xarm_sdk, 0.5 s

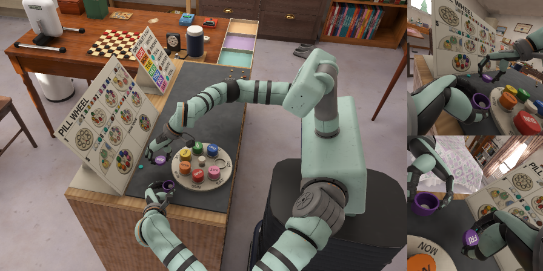R 614 77 57, -1 0 -100, 90 44 -1, 32, tips 12 16 104, 18 61 105, 3 61 105. L 559 173 48, -37 -82 -43, -93 37 9, 31, tips 13 -17 105, 18 -60 105, 2 -61 105. Camera 325 713 881, 15 -68 -72, -98 -22 1
right.set_servo_cartesian([613.8, 76.8, 56.8, -179.7, -0.1, 116.4])
right.set_gripper_position(338)
right.move_thumb(12.4, 16.2, 104.4)
right.move_index(17.6, 60.7, 105.0)
right.move_middle(2.8, 61.1, 105.1)
left.set_servo_cartesian([559.0, 172.9, 48.3, 168.5, -63.9, -101.4])
left.set_gripper_position(323)
left.move_thumb(13.0, -17.1, 104.6)
left.move_index(17.5, -59.9, 105.3)
left.move_middle(2.4, -60.6, 104.9)

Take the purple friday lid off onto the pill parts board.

right.set_servo_cartesian([632.8, 45.3, 32.7, -180.1, 0.2, 102.9])
right.set_gripper_position(181)
right.move_thumb(13.4, 39.3, 98.4)
right.move_index(17.0, 47.1, 101.3)
right.move_middle(3.5, 52.4, 102.3)
left.set_servo_cartesian([561.5, 169.8, 35.1, 172.6, -57.2, -105.0])
left.set_gripper_position(166)
left.move_thumb(16.4, -50.0, 92.6)
left.move_index(17.6, -38.9, 98.3)
left.move_middle(3.1, -49.4, 101.0)
